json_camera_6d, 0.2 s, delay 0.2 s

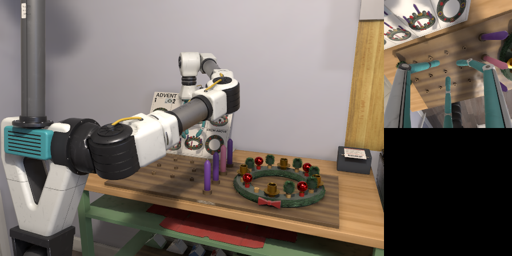R -10 25 1384, 1 97 25, 35 23 -91, 51, tips 0 -32 199, 28 16 199, -27 16 199. Base. Camera 1371, -1 -97 -25
{"arm": {"position": [-0.010, 0.025, 1.384], "rotation": [0.938, -0.095, 0.333, 0.346, 0.233, -0.909], "gripper": 0.051, "thumb": [0.000, -0.032, 0.199], "index": [0.028, 0.016, 0.199], "middle": [-0.027, 0.016, 0.199]}, "base": [0.000, 0.000, 0.000]}

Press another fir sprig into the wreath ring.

{"arm": {"position": [-0.117, 0.038, 1.456], "rotation": [0.893, -0.118, 0.433, 0.449, 0.228, -0.864], "gripper": 0.050, "thumb": [0.000, -0.032, 0.199], "index": [0.028, 0.016, 0.199], "middle": [-0.027, 0.016, 0.199]}, "base": [0.000, 0.000, 0.000]}
